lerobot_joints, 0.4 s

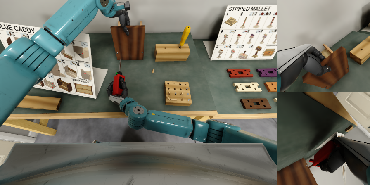R joints 30 10 -79 97 -37 -47 -39, 440 96 863, 100 1 -8, -4 91 -42, 34, tips 0 24 122, 22 70 125, 5 77 127. L joints 73 12 -54 61 46 -66 37, 666 55 989, -4 -26 -97, -99 11 2, 10, tips 18 -29 125, 20 -55 124, 4 -54 123. Torso joints 328. Base. Head 0 62. Camera 124 0 1364, 47 0 -88, 0 -100 0
{"right_j1.pos": 29.8, "right_j2.pos": 10.2, "right_j3.pos": -78.7, "right_j4.pos": 97.2, "right_j5.pos": -37.4, "right_j6.pos": -46.7, "right_j7.pos": -38.8, "right_grip.pos": 36, "right_thumb_x.pos": 0.0, "right_thumb_y.pos": 24.0, "right_thumb_z.pos": 121.8, "right_index_x.pos": 22.1, "right_index_y.pos": 70.0, "right_index_z.pos": 125.0, "right_middle_x.pos": 5.1, "right_middle_y.pos": 76.6, "right_middle_z.pos": 126.5, "left_j1.pos": 73.2, "left_j2.pos": 12.1, "left_j3.pos": -53.9, "left_j4.pos": 61.5, "left_j5.pos": 46.4, "left_j6.pos": -65.8, "left_j7.pos": 37.2, "left_grip.pos": 11, "left_thumb_x.pos": 17.9, "left_thumb_y.pos": -29.4, "left_thumb_z.pos": 124.8, "left_index_x.pos": 20.3, "left_index_y.pos": -55.3, "left_index_z.pos": 123.9, "left_middle_x.pos": 4.3, "left_middle_y.pos": -54.2, "left_middle_z.pos": 123.0, "t1.pos": 327.8, "forward.pos": 0.0, "left.pos": 0.0, "turn_left.pos": 0.0, "pan.pos": 0.0, "tilt.pos": 62.1}

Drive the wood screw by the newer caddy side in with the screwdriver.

{"right_j1.pos": 32.9, "right_j2.pos": 6.3, "right_j3.pos": -77.3, "right_j4.pos": 89.8, "right_j5.pos": -35.3, "right_j6.pos": -43.3, "right_j7.pos": -38.3, "right_grip.pos": 19, "right_thumb_x.pos": 5.7, "right_thumb_y.pos": 51.1, "right_thumb_z.pos": 113.8, "right_index_x.pos": 20.3, "right_index_y.pos": 51.6, "right_index_z.pos": 119.1, "right_middle_x.pos": 4.9, "right_middle_y.pos": 61.4, "right_middle_z.pos": 122.3, "left_j1.pos": 73.5, "left_j2.pos": 11.6, "left_j3.pos": -53.9, "left_j4.pos": 60.1, "left_j5.pos": 46.4, "left_j6.pos": -65.0, "left_j7.pos": 36.5, "left_grip.pos": 0, "left_thumb_x.pos": 18.8, "left_thumb_y.pos": -77.0, "left_thumb_z.pos": 98.7, "left_index_x.pos": 19.2, "left_index_y.pos": -28.1, "left_index_z.pos": 107.8, "left_middle_x.pos": 4.8, "left_middle_y.pos": -44.9, "left_middle_z.pos": 118.3, "t1.pos": 327.9, "forward.pos": 0.0, "left.pos": -0.1, "turn_left.pos": 0.0, "pan.pos": 0.1, "tilt.pos": 62.0}
